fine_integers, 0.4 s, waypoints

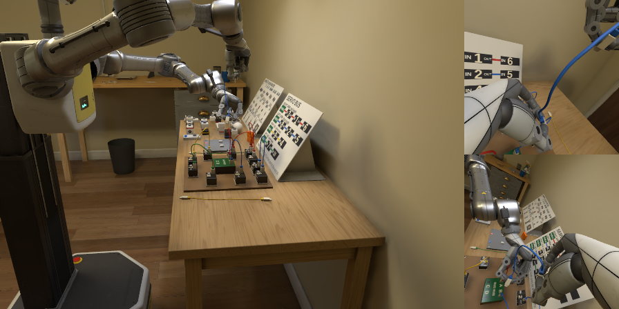R 634 -45 1138, -3 5 -100, 53 85 2, 0, tips 18 40 122, 19 63 124, 7 48 68, -11 46 60. L 618 4 984, -29 -76 -58, -95 29 9, 0, tips 18 -38 122, 19 -62 123, 7 -49 68, -11 -46 60. Base. Camera 488 -1171 1285, 12 93 -35, 99 -12 1
63433,-4493,113783,-8460,-29770,-585,0,1800,4036,12198,1937,6329,12364,683,4838,6778,-1097,4624,6026,61814,377,98440,13846,-17838,6083,43,1771,-3846,12176,1928,-6165,12310,722,-4854,6769,-1120,-4641,6013,0,0,0

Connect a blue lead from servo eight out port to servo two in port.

64501,-6780,106467,-13861,-26283,-2260,0,2193,6574,10870,2434,3816,10776,683,4811,6781,-1094,4581,6037,65445,1227,99927,16769,-18825,5064,0,2065,-6464,10887,2440,-3704,10671,721,-4806,6809,-1116,-4568,6058,8,-9,1
